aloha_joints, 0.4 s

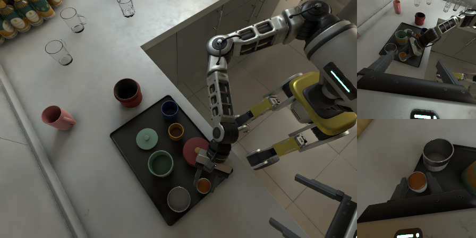R joints 77 13 -89 83 -128 43 36, 555 111 859, 51 55 -66, 74 -68 0, 50. L joints 45 56 -7 117 -78 84 -19, 423 201 1078, 39 -74 -55, -90 -42 -7, 110. Torso joints 330. Camera 634 76 1505, -13 -33 -94, -92 39 -1
[0.791, 0.969, -0.115, 2.048, -1.356, 1.471, -0.325, 1.00, 1.352, 0.225, -1.562, 1.457, -2.228, 0.754, 0.620, 0.45, 0.330]

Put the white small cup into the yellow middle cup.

[0.792, 0.969, -0.116, 2.048, -1.356, 1.471, -0.324, 1.00, 1.426, 0.306, -1.502, 1.562, -2.172, 0.833, 0.631, 0.36, 0.330]
